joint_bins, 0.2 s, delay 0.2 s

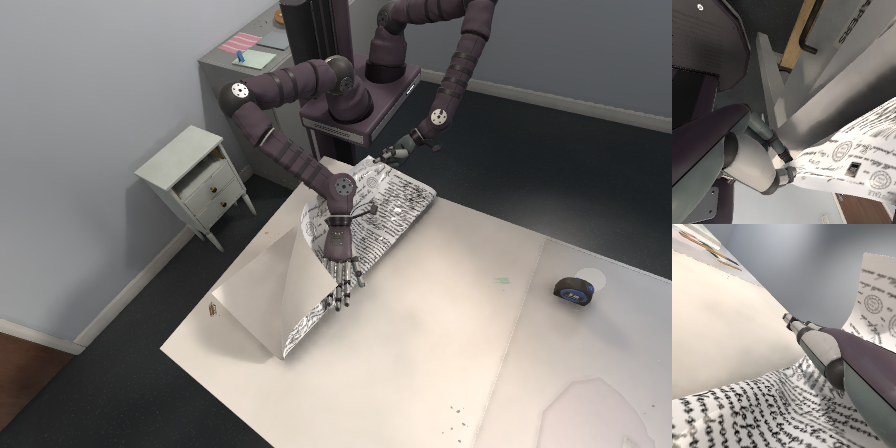R joints 116 53 67 123 -160 54 114, 379 -697 920, 14 -27 -95, 43 -85 31, 30, tips 62 118 83, 27 160 110, 4 167 122, -18 160 113, -41 137 96. L joints -16 69 27 105 34 33 66, 250 -291 936, -56 -82 12, 22 0 98, 0, tips 12 -34 140, 16 -42 141, 7 -38 65, -9 -36 58, -23 -35 52. Torso joints 595. Camera 664 -994 1754, -40 42 -81, 83 54 -13

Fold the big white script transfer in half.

131 128 128 127 129 130 130 67 128 128 128 128 128 128 128 128 128 128 128 128 128 128 128 128 128 128 128 128 128 128 0 128 128 128 128 128 128 128 128 128 128 128 128 128 128 128 128
